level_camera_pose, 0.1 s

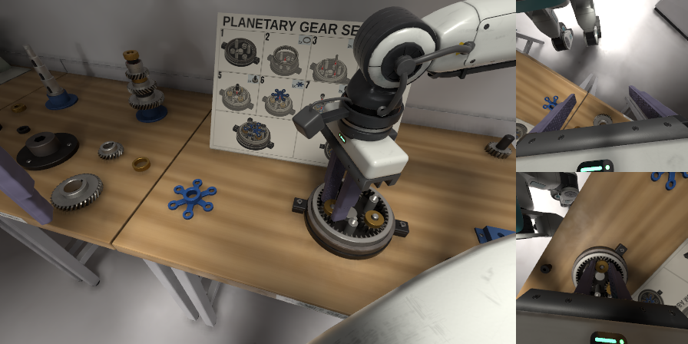R 133 351 258, 1 100 0, -24 0 97, 30. L -309 235 133, 0 100 0, -89 0 -45, 128. Base. Head -27 46. Camera 1264, 0 72 69, 100 0 0
R533588314501600500476500597030 L423559283500600500411500455128 B500500500 E500500

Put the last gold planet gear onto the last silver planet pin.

R533589314500600500476500597020
